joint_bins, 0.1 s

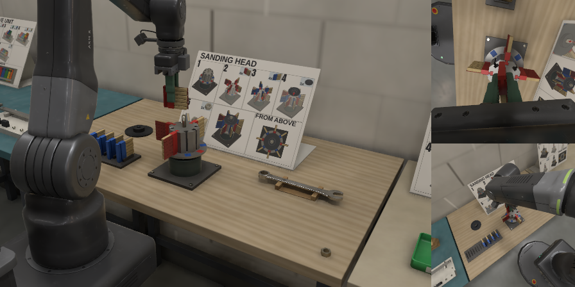R joints -15 25 91 0 64 93, 503 55 223, 0 0 -100, 98 21 0, 11. Torso joints 477. Base. Camera -416 -582 603, 79 44 -42, 49 -87 1

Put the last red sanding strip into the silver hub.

137 129 128 128 128 132 0 128 128 128 128
